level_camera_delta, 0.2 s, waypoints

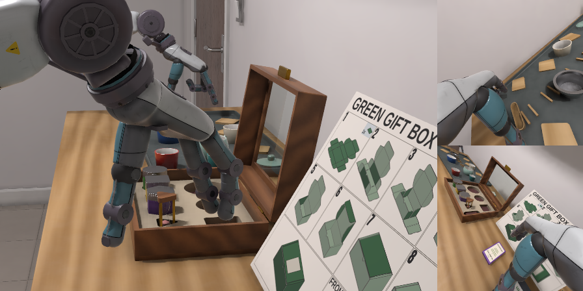R -53 259 672, 0 100 0, 74 0 67, 119, tips 21 -14 152, 30 130 154, 6 130 155. L -78 359 1890, 2 100 0, -100 2 1, 85, tips 21 13 152, 22 -130 153, 9 -55 94. Base. Camera 423, 0 26 97, 100 -1 0

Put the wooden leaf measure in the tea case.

Rt500500500i500500500m500500500 L500501500500500500496t500498501i500503501m500500499
